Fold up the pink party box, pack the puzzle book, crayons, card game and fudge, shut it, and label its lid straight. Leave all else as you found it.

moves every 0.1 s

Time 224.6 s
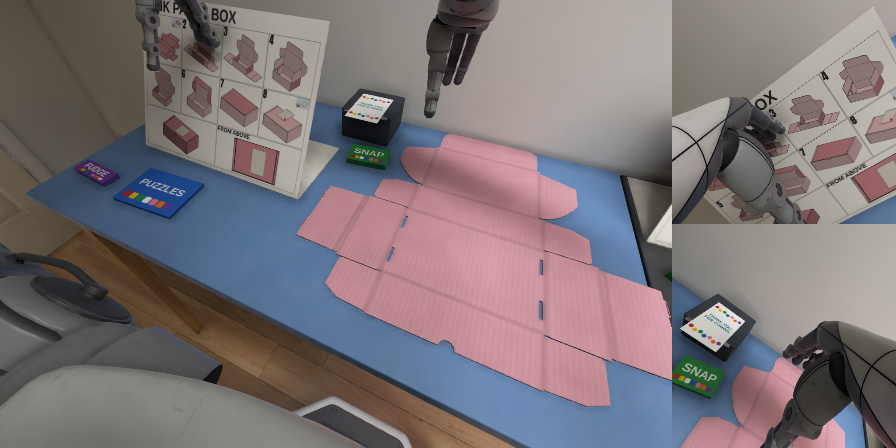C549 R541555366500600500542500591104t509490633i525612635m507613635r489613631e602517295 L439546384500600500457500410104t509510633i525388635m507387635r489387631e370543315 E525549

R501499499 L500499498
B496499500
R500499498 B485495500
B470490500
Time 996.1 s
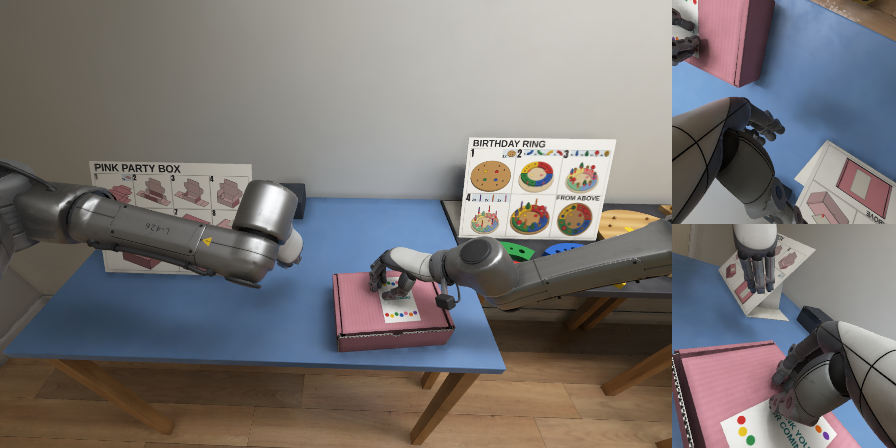C541 R527636346471596502434478572011t516538634i525565635m507565636r489565632e630549304 L461614359438551560434425495104t509510633i525387634m507388635r489387631e392557323 E500541

R499492498
R499491490t500498500
R500493481t500501500
R500497476e504498496
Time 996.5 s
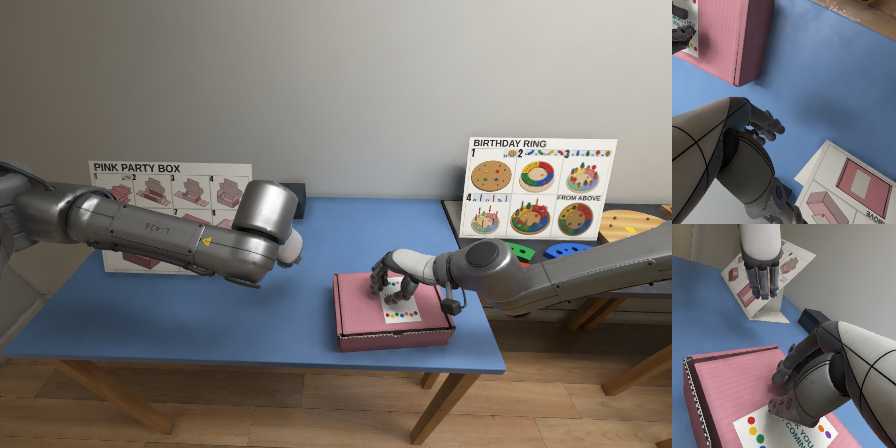C541 R527633341470595502434478572014t516535635i525565635m507565636r489565632e631546303 L461614359438551560434425495104t509510633i525387634m507388635r489387631e392557322 E500541

R499501478e502501498
R499506487e500507500
R499510495e499510502
R499508499e500508502
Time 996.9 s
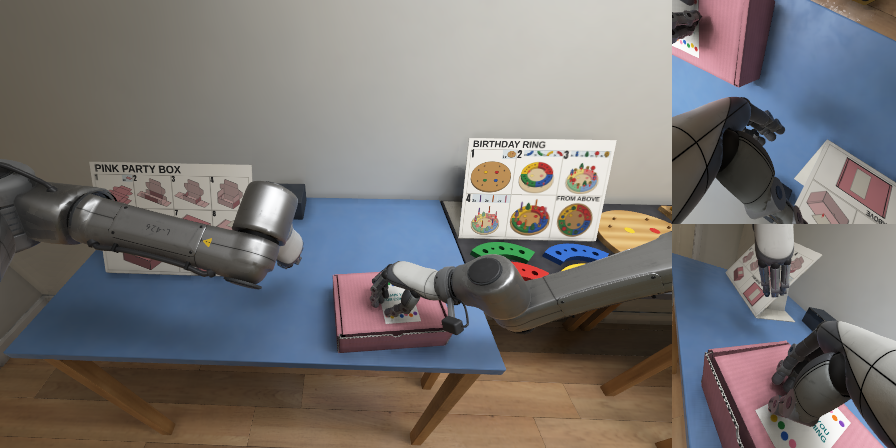C541 R527636336470595502434478572013t516536635i525565635m507565636r489565632e632549302 L461615359438551560434425495104t509510633i525387634m507388635r489387631e392558322 E500541

R499505499e499506502
Re499505501
hold
Rt500498500
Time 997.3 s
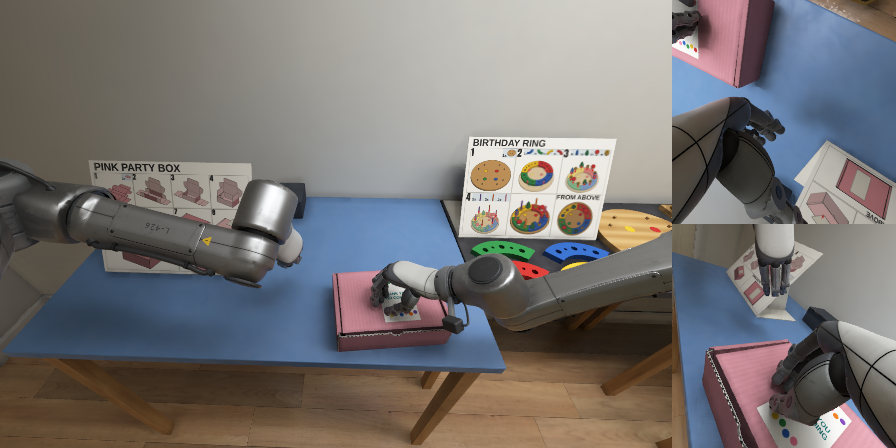C541 R527635337470596502434478572011t516538634i525565635m507565636r489565632e632548302 L461614359438551560434425495104t509510633i525387634m507388635r489387631e392557323 E500541

hold
R499501500
R499496500t499497501
R500490499
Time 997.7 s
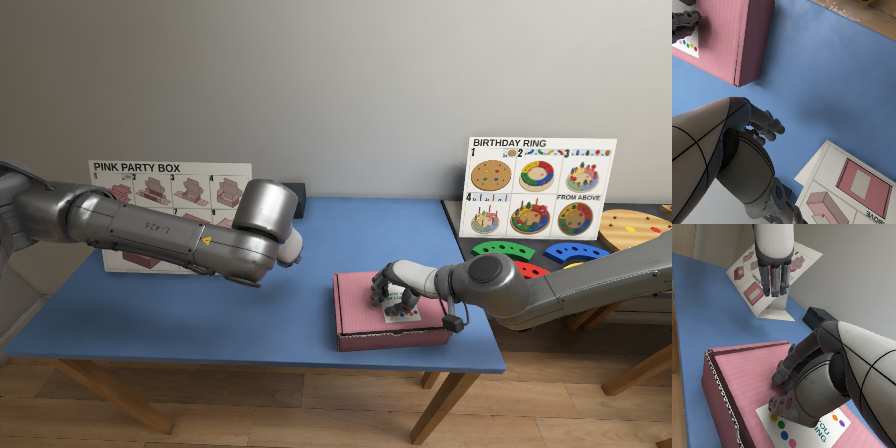C541 R527635337470595502434478572014t516535634i525565635m507565636r489565632e632548302 L461614359438551560434425495104t509510633i525387634m507388635r489387631e392557322 E500541

R506490499t500499500
R512494499t500501500
R514499499 L500499498
R513503500t500501500
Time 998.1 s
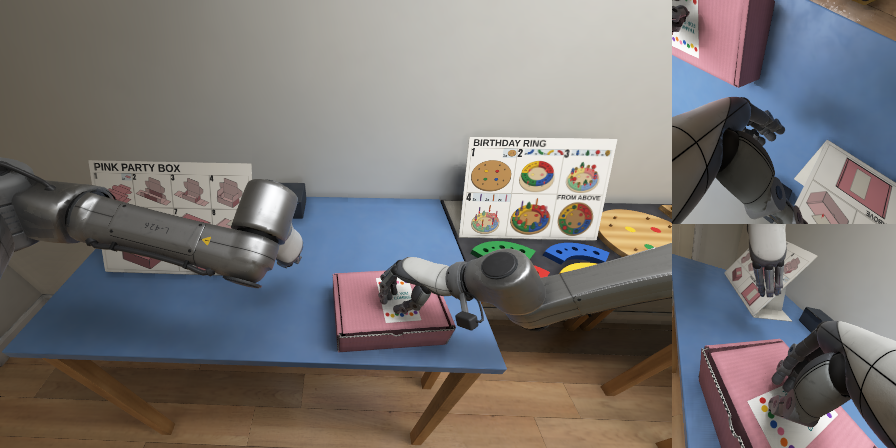C541 R532633337470595502434478572013t516535635i525565635m507565636r489565632e635546298 L461614359438551560434425495104t509510633i525387634m507388635r489387631e392557322 E500541

R508506500e504507495
R503509499e501508500
R500508498e499507502
R500505499
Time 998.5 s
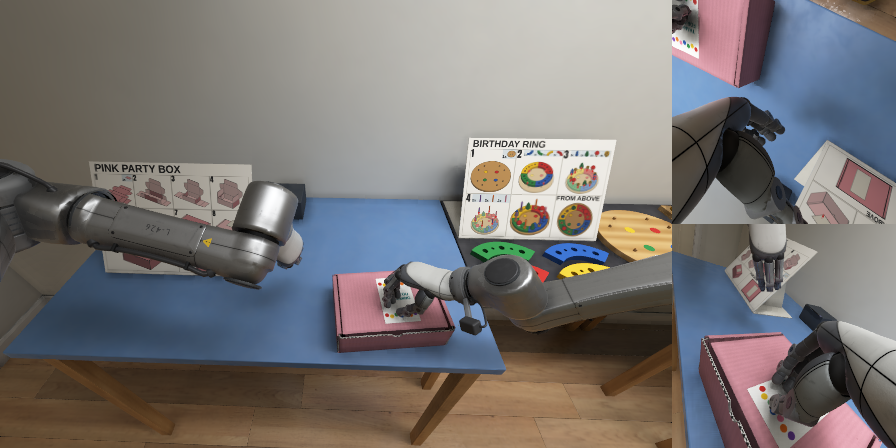C541 R533636337470595502434478572011t517538634i525565635m507565636r489565632e636548296 L461614359438551560434425495104t509510633i525387634m507388635r489387631e392557323 E500541

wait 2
Rt499497501
Rt499496501
R499502500
R499496500t499495501
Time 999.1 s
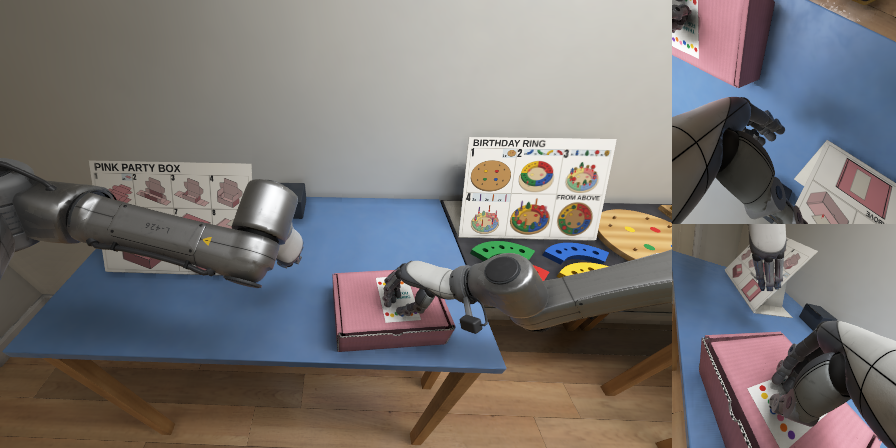C541 R533636337470596502434478572011t517538634i525565635m507565636r489565632e636548297 L461614359438551560434425495104t509510633i525387634m507388635r489387631e392557323 E500541

R499490502
R498489508t500498500
R498493515t500501500
R498497520t500502500
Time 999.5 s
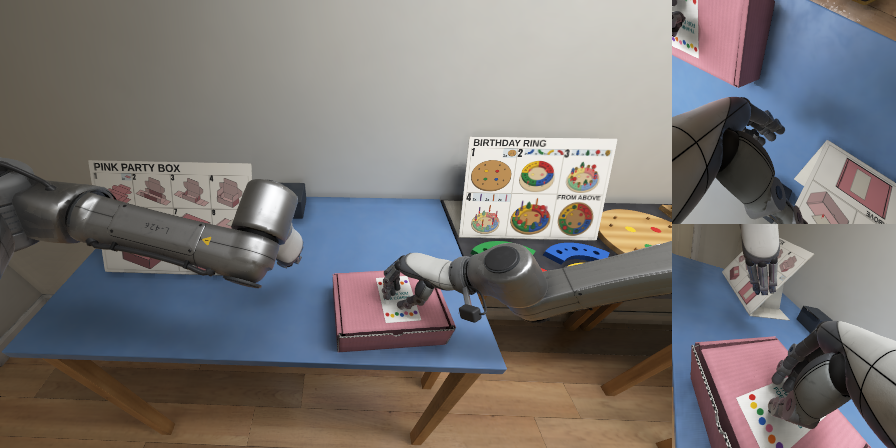C541 R533633341470595502434478572015t516534635i525565635m507565636r489565632e635545297 L461614359438551560434425495104t509510633i525387634m507388635r489387631e392557322 E500541

R497501520
R498505512
R500509503
R501508499
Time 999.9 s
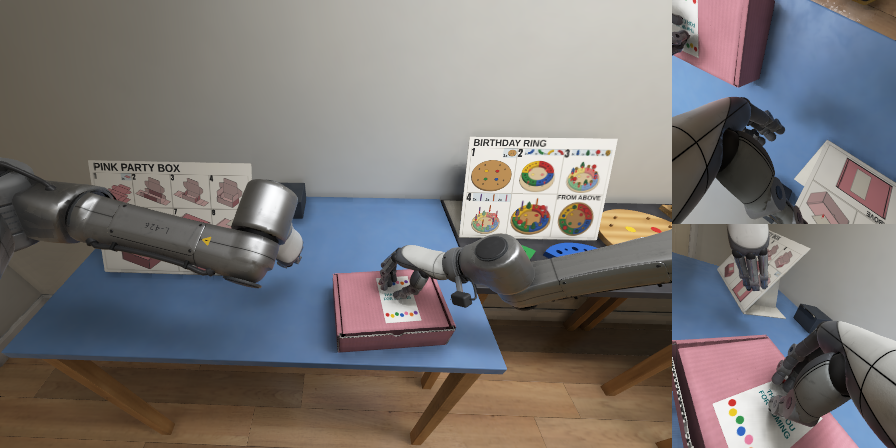C541 R533635346470595502434478572013t516536635i525565635m507565636r489565632e634548299 L461614359438551560434425495104t509510633i525387634m507388635r489387631e392557322 E500541

R500505498
hold
hold
R499497499
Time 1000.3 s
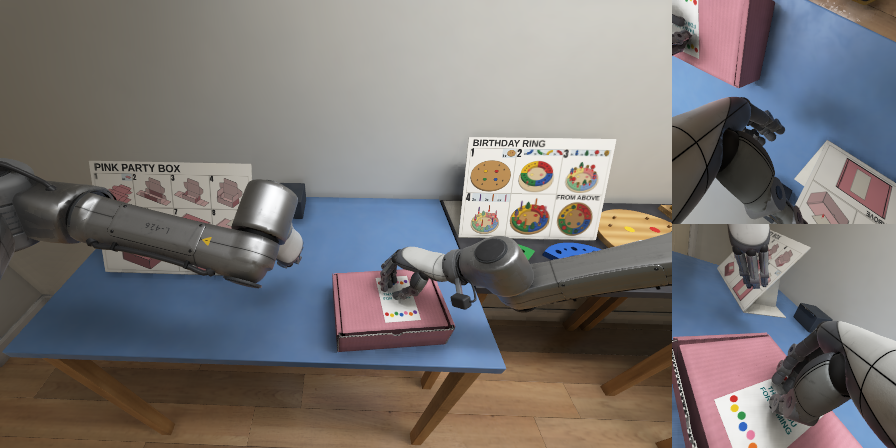C541 R533635346470596502434478572011t517538634i525565635m507565636r489565632e634549300 L461614359438551560434425495104t509510633i525387634m507388635r489387631e392557323 E500541

R501491500t499497501
R506490508t500498500
R512493516
R514499521
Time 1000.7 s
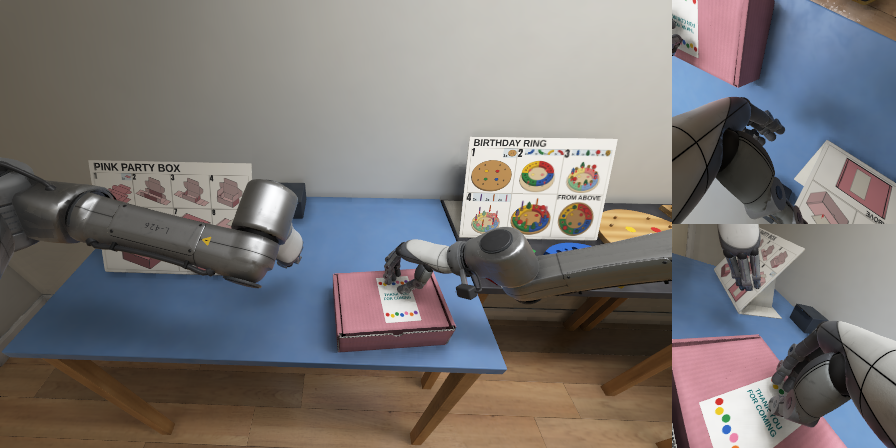C541 R536632350470595502434478572013t516535634i525565635m507565636r489565632e635547298 L461614359438551560434425495104t509510633i525387634m507388635r489387631e392557322 E500541

R513504521t500501500
R508507514
R503508504
R500506499
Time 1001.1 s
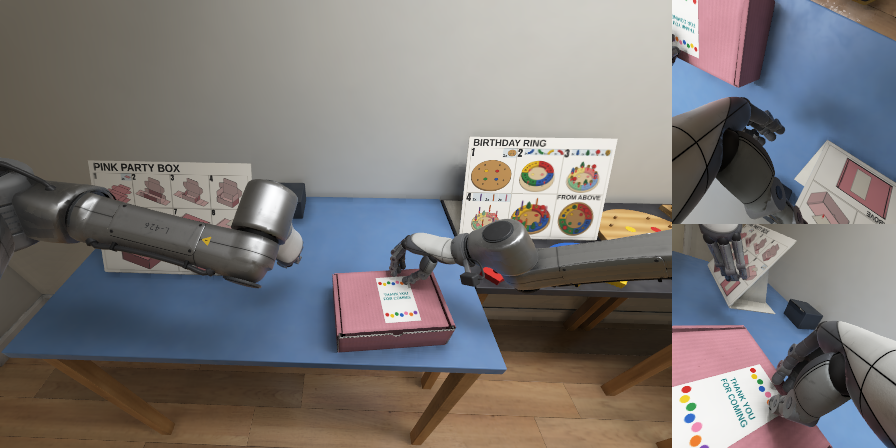C541 R540635356470595502434478572012t516537634i525565635m507565636r489565632e636550297 L461614359438551560434425495104t509510633i525387634m507388635r489387631e391557322 E500541

R500506498t500499500
Rt499497501
hold
Rt499495502
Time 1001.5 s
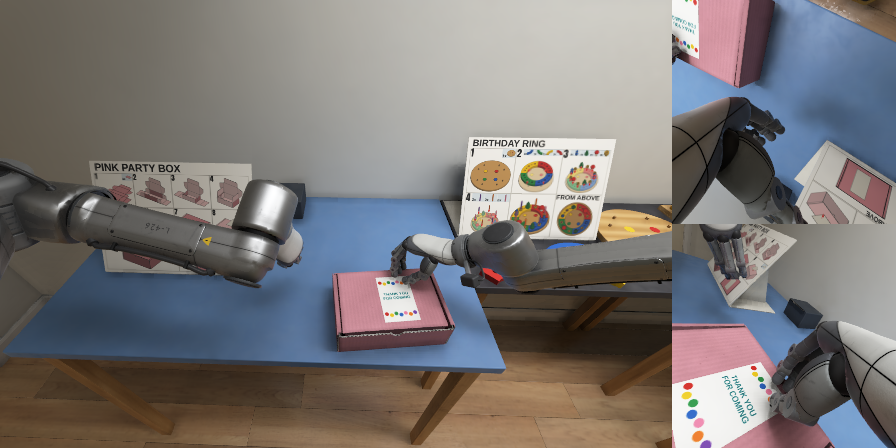C541 R540635356470595502434478572009t517539633i525565635m507565636r489565632e636551297 L461614359438551560434425495104t509510633i525387634m507388635r489387631e392557323 E500541

Rt499494502
R498504499t499493501
R498498499t499493501
R499492497t499493502
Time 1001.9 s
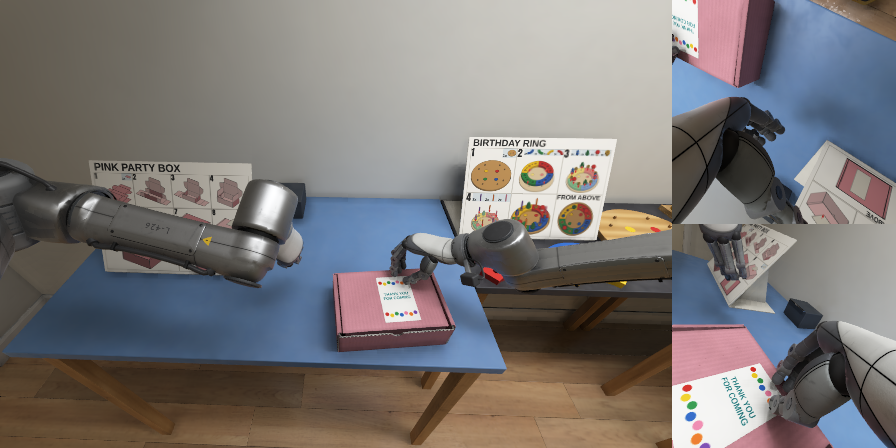C541 R540635356470596502434478572014t516535634i525565635m507565636r489565632e636550297 L461614359438551560434425495104t509510633i525387634m507388635r489387631e392557322 E500541

R500491489t499494501
R500492481t500501500
R500496478t501503499
R500501479t501504499
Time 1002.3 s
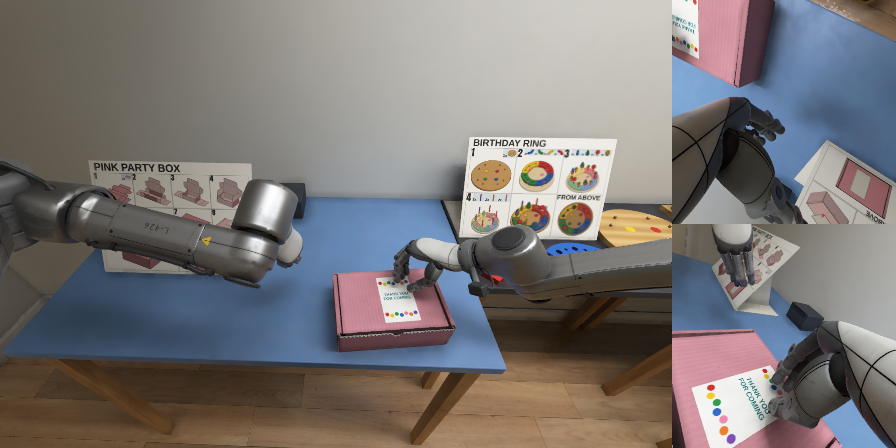C541 R540632349470595502434478572015t516534635i525565635m507565636r489565632e638547294 L461614359438551560434425495104t509510633i525387634m507388635r489387631e392557322 E500541

R500506487
R499509496e499507503
R498508499
R498505499
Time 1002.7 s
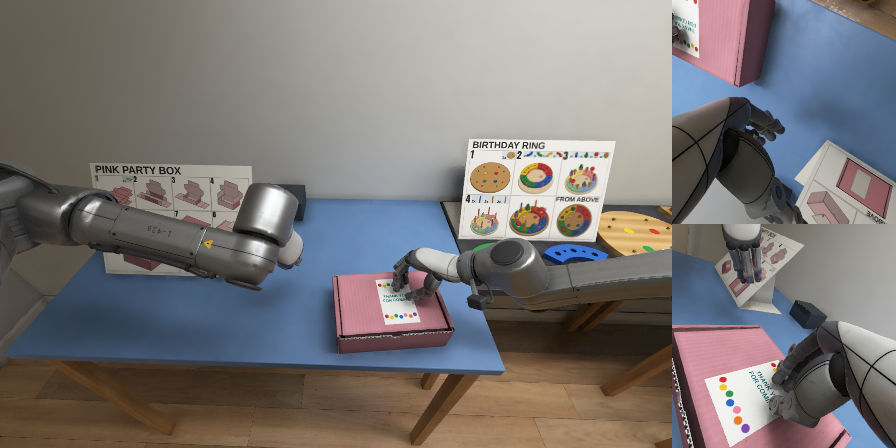C541 R540637347470595502434478572012t516537634i525565635m507565636r489565632e638551293 L461616359438551560434425495104t509510633i525387634m507388635r489387631e392558322 E500541

R499504498
hold
Rt499497501
hold
R498502499t499496502
R498496499
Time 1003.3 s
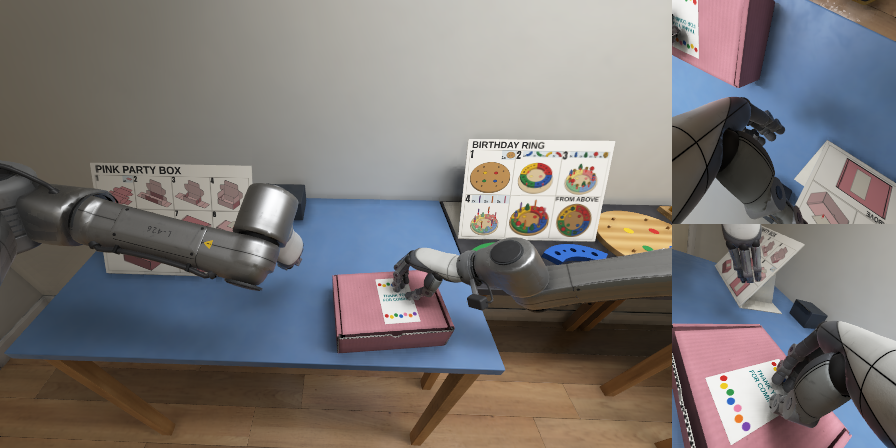C541 R540637347471596502434478572011t516538634i525565635m507565636r489565632e638551294 L461616359438551560434425495104t509510633i525387634m507388635r489387631e392558323 E500541

R499491497
R500491489
R500494481t500501499
R500498477
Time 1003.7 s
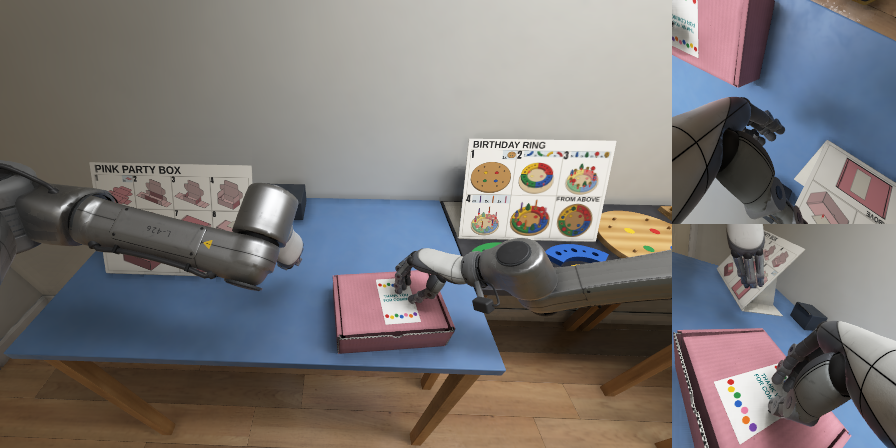C541 R540634343470595502434478572014t516535635i525565635m507565636r489565632e640548291 L461616359438551560434425495104t509510633i525387634m507388635r489387631e392558322 E500541

R501502478
R501505487
R500507495
R499507499
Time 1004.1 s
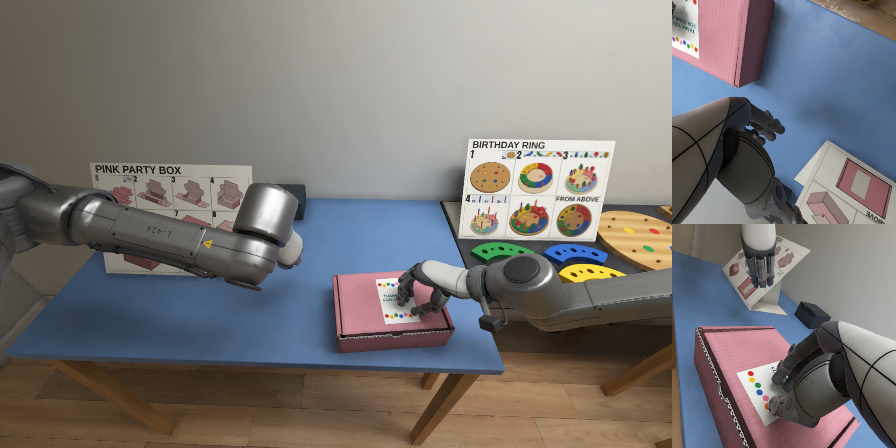C541 R541636337470595502434478572013t516535634i525565635m507565636r489565632e641550289 L461616359438551560434425495104t509510633i525387634m507388635r489387631e392558322 E500541

R499505499
hold
R499503499
hold
hold
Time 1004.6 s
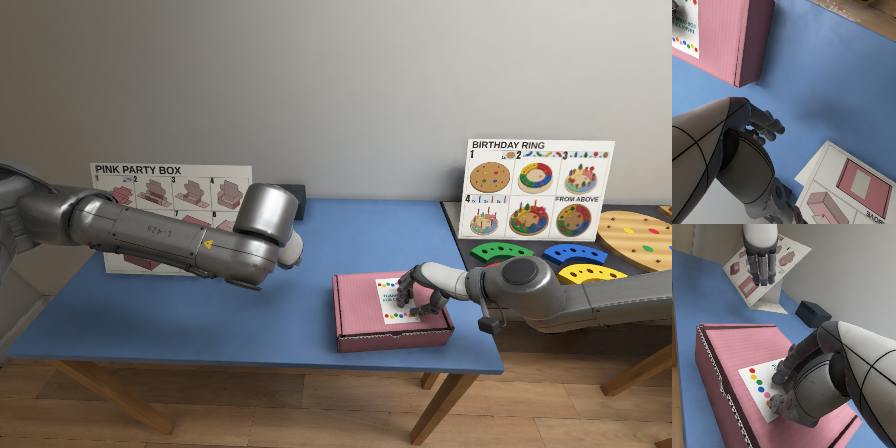C541 R541637337470595502434478572011t516537634i525565635m507565636r489565632e641551289 L461616359438551560434425495104t509510633i525387634m507388635r489387631e392558323 E500541

R499494499500500501500t500498501
R500485500t499497501
R502477500t500499501
R504474499
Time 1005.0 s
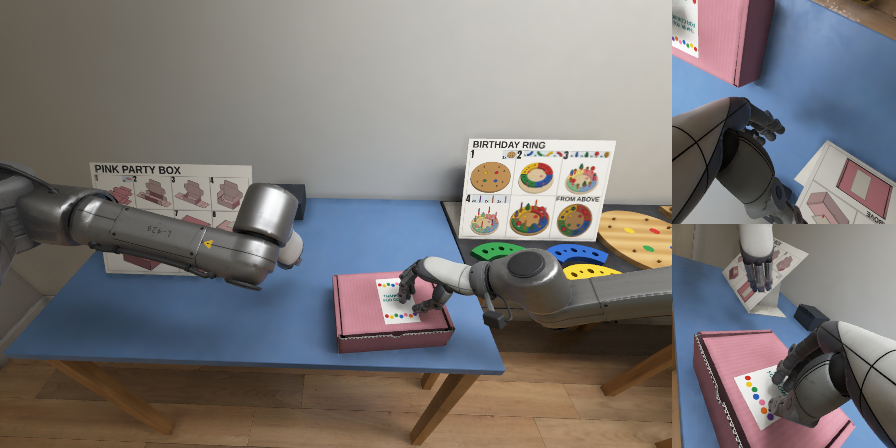C541 R541632337470595502434477572014t516535635i525565635m507565636r489565632e642546287 L461616359438551560434425495104t509510633i525387634m507388635r489387631e392558322 E500541

R503482499t500501500
hold
hold
hold
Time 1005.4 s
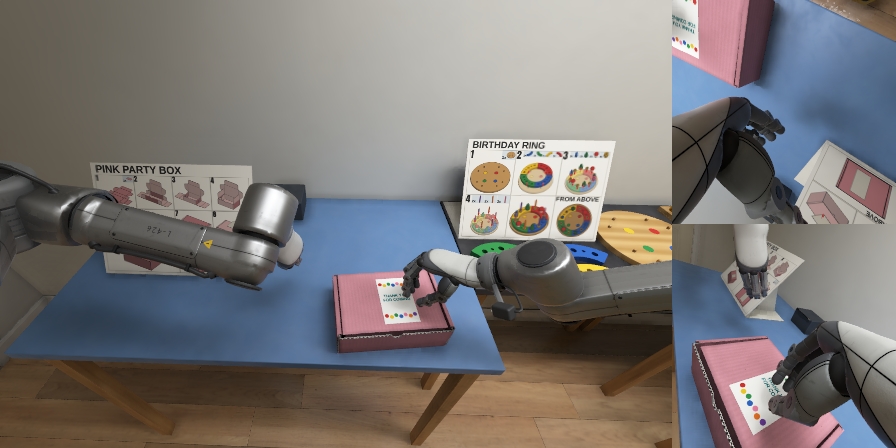C541 R542628337469595502434477572013t516536635i525565635m507565636r489565632e642543286 L461616359438551560434425495104t509510633i525387634m507388635r489387631e392558322 E500541

R507495499t500499500i500501500m500501500r500501500
R515490497t499496500i500504500m500505500r500505500
R519487496t499493500i500508500m500508500r500508500
R519486496t498490500i500510500m500510500r500510500
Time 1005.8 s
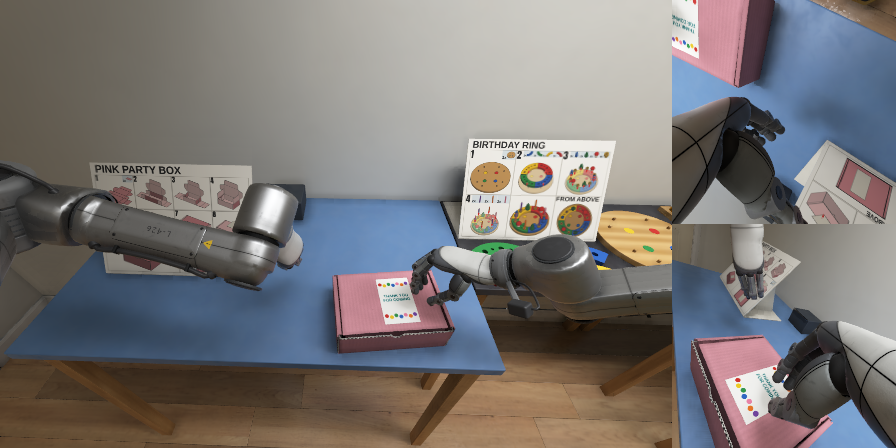C541 R548624336470595502434477572021t515532635i525569635m507570636r489570632e645540279 L461616359438551560434425495104t509510633i525387634m507388635r489387631e392558322 E500541

R519484497t498489499i500511500m500510499r500510500
R520482497t498489499i500511500m500511499r500511500
R522480496500501500500t498489499i500511500m500511500r500511500
R523481495t498489500i500511500m500511500r500511500
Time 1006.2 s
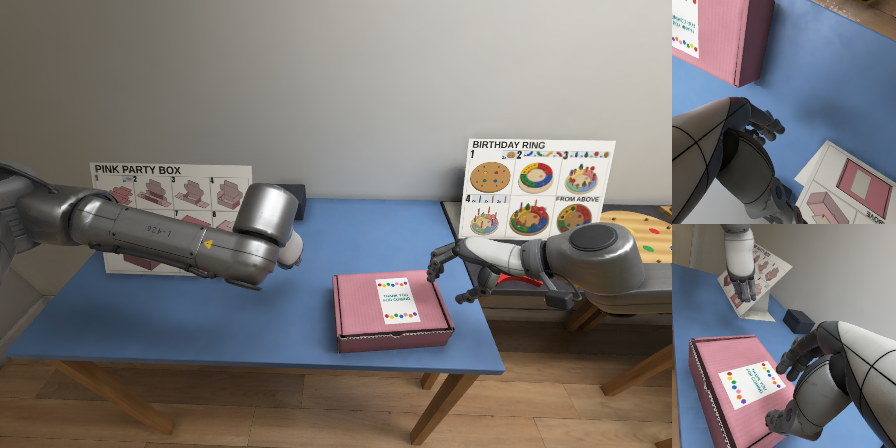C541 R557617335469595503435477572048t513519634i525583635m507583635r489584632e649534268 L461616359438551560434425495104t509510633i525387634m507388635r489387631e392558322 E500541

R523482495t498489500i500511500m500511500r500511500
R522484496t498489500i500510500m500511500r500511499e504495477
R520486498t498489500i500510500m500511500r500511499e503497480
R518487498t498489500i500510500m500511500r500511500
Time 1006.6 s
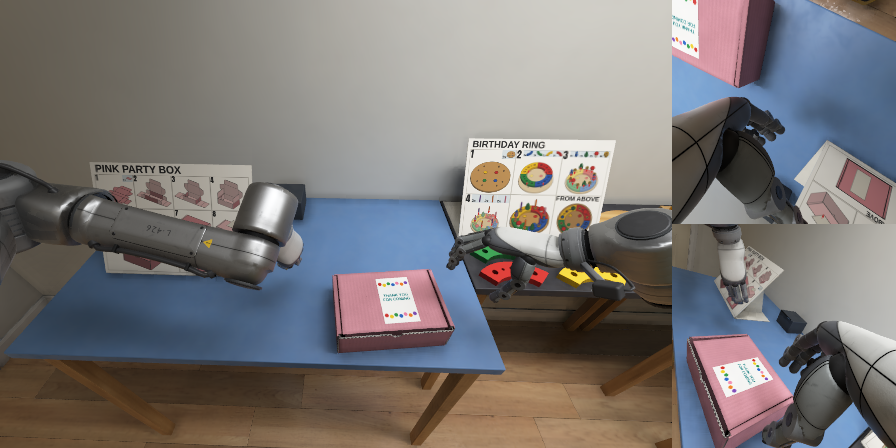C541 R567610334469595503435477572077t511505634i525597636m507598635r489598631e651531257 L461615359438551560434425495104t509510633i525387634m507388635r489387631e391558323 E500541

R516486498t498490500i500510500m500510500r500510500
R514487497t498490499i499510500m500510500r500510500
R508492498t499493499i499504500m500508500r500508500
R502497499i500504499
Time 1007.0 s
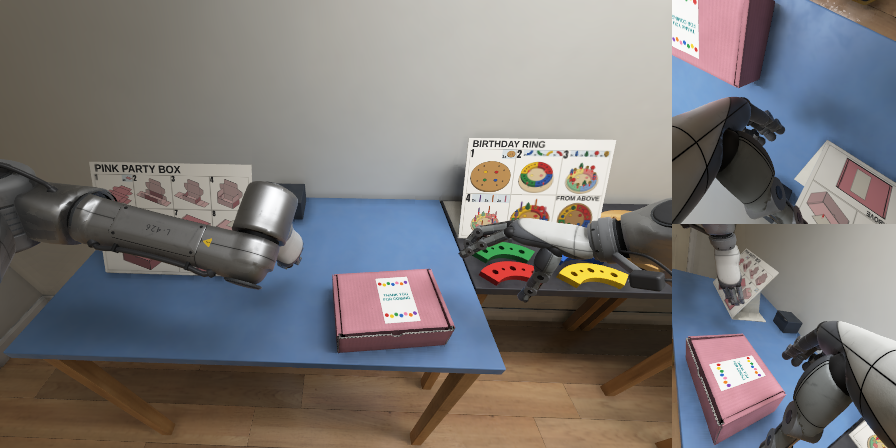C541 R573605333469595503435477572103t509491633i525611635m507611635r489611631e651529250 L461615359438551560434425495104t509510633i525387634m507388635r489387631e391558323 E500541

hold
hold
hold
hold
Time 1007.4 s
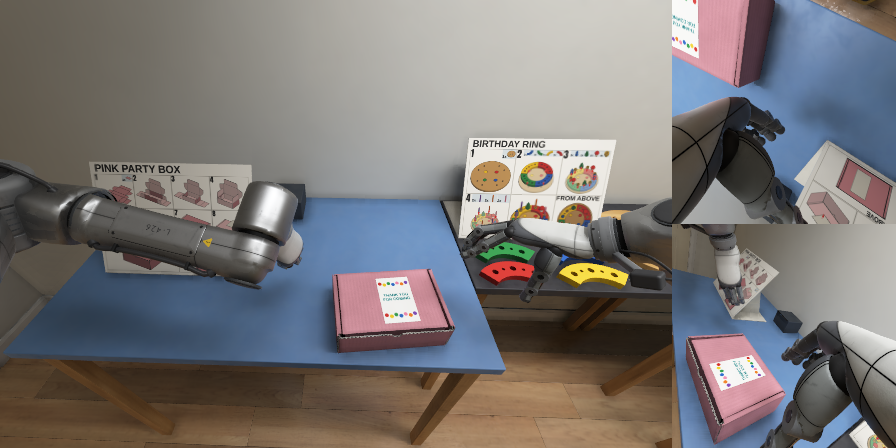C541 R573605333469595503435477572104t509490633i525608636m507612635r489613631e651529250 L461615359438551560434425495104t509510633i525387634m507388635r489387631e391558322 E500541

hold
hold
hold
hold
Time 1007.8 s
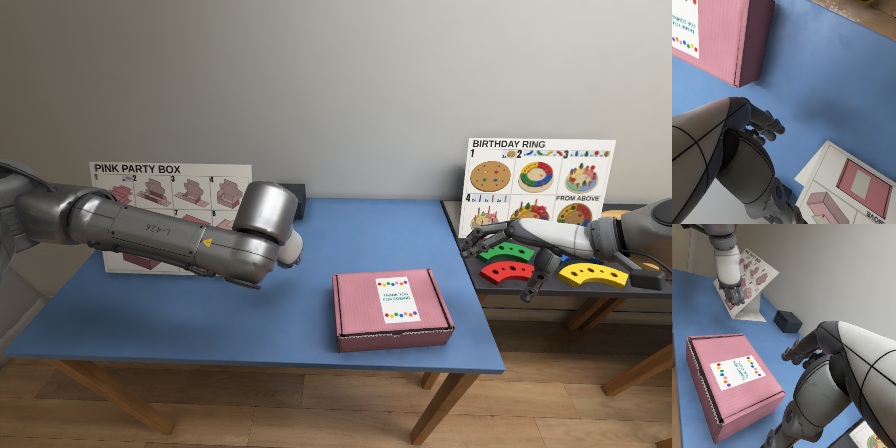C541 R573605333469595503435477572104t509490633i525608636m507612635r489613631e651529250 L461615359438551560434425495104t509510633i525387634m507388635r489387631e391558322 E500541

hold
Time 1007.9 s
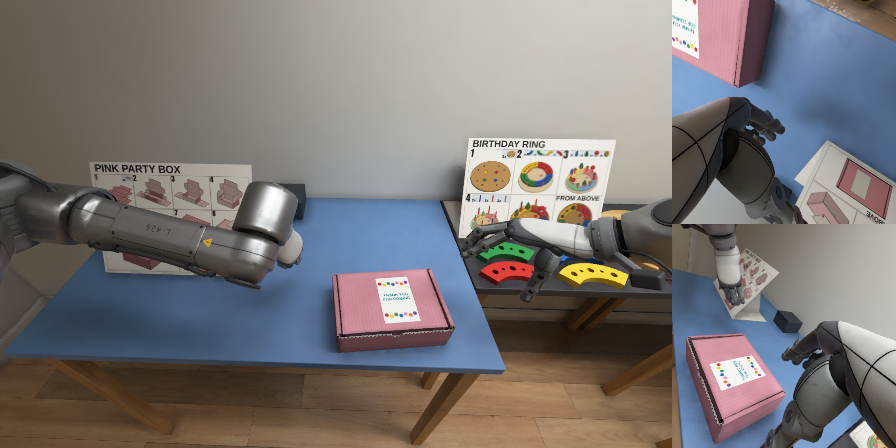C541 R573605333469595503435477572104t509490633i525608636m507612635r489613631e651529250 L461615359438551560434425495104t509510633i525387634m507388635r489387631e391558322 E500541

hold
hold
hold
hold
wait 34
done
